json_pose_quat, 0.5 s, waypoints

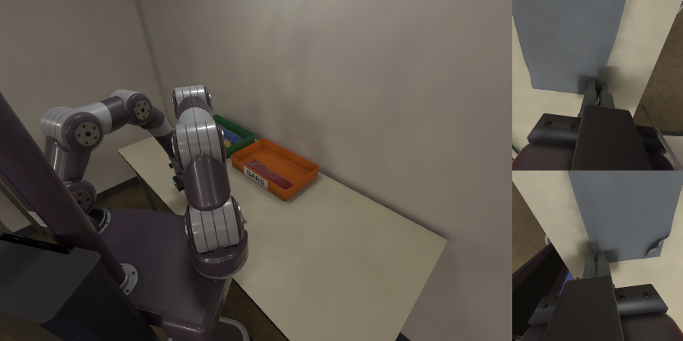R 290 -68 21, 0 0 -100, 76 -65 0, 5. L 439 110 22, 1 0 -100, -76 65 -1, 11. Base. Camera -231 -354 760, 76 19 -62, 22 -97 -3
{"right": {"position": [0.290, -0.068, 0.021], "rotation": [0.002, 0.908, 0.419, 0.000], "gripper": 0.005}, "left": {"position": [0.439, 0.110, 0.022], "rotation": [0.002, -0.419, 0.908, -0.003], "gripper": 0.011}, "base": [0.000, 0.000, 0.000]}

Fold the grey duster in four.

{"right": {"position": [0.282, -0.062, 0.021], "rotation": [0.000, 0.908, 0.419, 0.000], "gripper": 0.012}, "left": {"position": [0.431, 0.116, 0.021], "rotation": [0.001, -0.420, 0.908, 0.000], "gripper": 0.014}}
